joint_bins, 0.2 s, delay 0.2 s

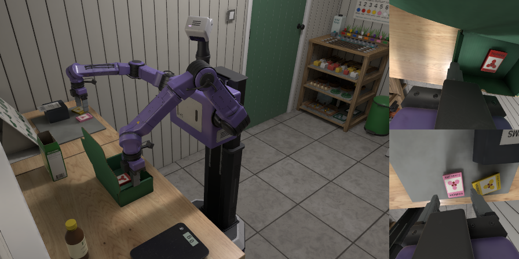R joints 115 89 72 84 -50 -120 30, 428 -598 88, 0 0 -100, 9 -100 0, 76. L joints 150 -4 12 100 12 -58 32, 502 154 88, 0 0 -100, 2 -100 0, 0. Torso joints 707. Base. Camera 903 1035 904, -53 -67 -52, -79 61 1

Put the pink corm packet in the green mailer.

127 128 127 128 126 132 126 207 128 128 128 128 128 128 128 0 128 128 128 128
